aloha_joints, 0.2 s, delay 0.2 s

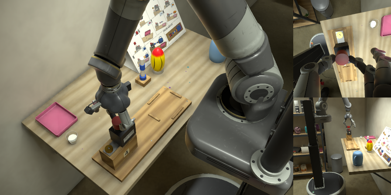R joints -32 26 -13 133 8 26 20, 419 128 227, 0 0 -100, 94 -34 0, 34, tips 0 -30 176, 30 94 176, 0 28 178, -30 94 176. Torso joints 985. Base. Camera 2 567 1056, 36 -53 -77, -85 -52 -3
[-0.560, 0.446, -0.233, 2.328, 0.144, 0.451, 0.345, 0.23, 0.000, -0.030, 0.176, 0.030, 0.094, 0.176, 0.000, 0.028, 0.178, -0.030, 0.094, 0.176, 0.985, 0.000, 0.000, 0.000]

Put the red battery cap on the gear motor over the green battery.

[-0.545, 0.482, -0.216, 2.324, 0.174, 0.413, 0.349, 0.13, 0.000, -0.019, 0.173, 0.030, 0.094, 0.176, 0.000, 0.012, 0.173, -0.030, 0.094, 0.176, 0.985, 0.000, 0.000, 0.000]
